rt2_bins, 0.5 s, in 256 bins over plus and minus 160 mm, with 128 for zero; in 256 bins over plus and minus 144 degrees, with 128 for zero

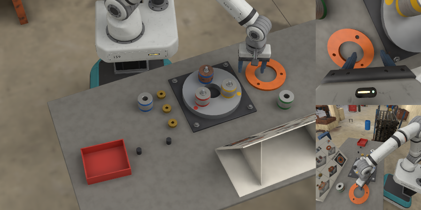R 387 471 24, 1 1 -100, -13 -99 -1, 72. Camera 1563 77 1559, -56 2 -83, 7 100 -2

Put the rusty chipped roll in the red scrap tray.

0 128 96 202 128 110 132 89
